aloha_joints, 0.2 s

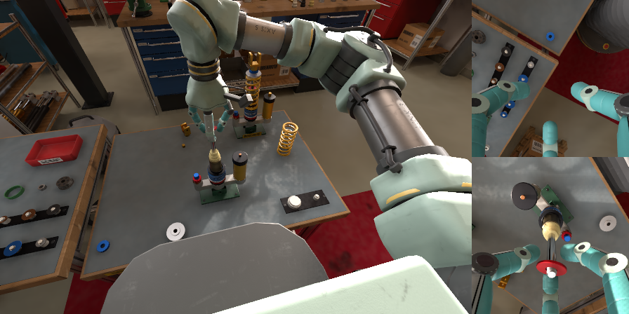R joints 96 19 -78 98 -129 129 104, 473 -42 1028, 0 0 -100, -34 94 0, 27, tips 0 -21 146, 19 10 147, -19 11 147. L joints 145 71 -113 118 -113 137 -124, 333 379 1130, 0 0 -100, -49 -87 0, 52, tips 0 34 147, 29 -17 147, -29 -17 146. Torso joints 331. Base. Head -13 50. Camera 100 -16 1365, 62 -15 -77, -23 -97 0
[2.522, 1.241, -1.970, 2.058, -1.976, 2.392, -2.157, 0.36, 0.000, 0.034, 0.147, 0.029, -0.017, 0.147, -0.029, -0.017, 0.146, 1.672, 0.323, -1.363, 1.703, -2.258, 2.250, 1.817, 0.19, 0.000, -0.021, 0.146, 0.019, 0.010, 0.147, -0.019, 0.011, 0.147, 0.331, 0.000, 0.000, 0.000, -0.231, 0.872]

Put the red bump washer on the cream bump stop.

[2.522, 1.241, -1.970, 2.058, -1.976, 2.392, -2.158, 0.36, 0.000, 0.034, 0.147, 0.029, -0.017, 0.147, -0.029, -0.017, 0.146, 1.672, 0.323, -1.363, 1.703, -2.258, 2.250, 1.817, 0.20, 0.000, -0.023, 0.146, 0.020, 0.011, 0.147, -0.018, 0.011, 0.147, 0.331, 0.000, 0.000, 0.000, -0.231, 0.872]
